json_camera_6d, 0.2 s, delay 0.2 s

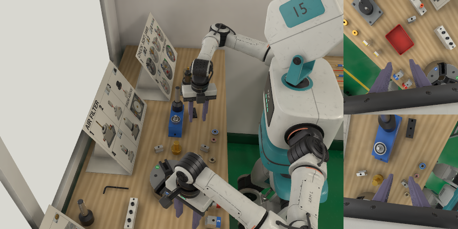R 107 14 1364, 0 71 70, 99 -8 8, 44. L 47 315 987, 1 71 70, -78 -43 45, 50. Base. Camera 1105, -1 -71 -70
{"right": {"position": [0.107, 0.014, 1.364], "rotation": [-0.111, -0.699, 0.707, 0.994, -0.080, 0.077], "gripper": 0.044}, "left": {"position": [0.047, 0.315, 0.987], "rotation": [-0.624, 0.554, -0.551, -0.781, -0.433, 0.449], "gripper": 0.050}, "base": [0.000, 0.000, 0.000]}

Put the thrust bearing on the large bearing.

{"right": {"position": [0.146, 0.068, 1.331], "rotation": [-0.112, -0.696, 0.709, 0.994, -0.086, 0.073], "gripper": 0.044}, "left": {"position": [0.047, 0.315, 0.987], "rotation": [-0.624, 0.554, -0.551, -0.781, -0.434, 0.449], "gripper": 0.050}, "base": [0.000, 0.000, 0.000]}
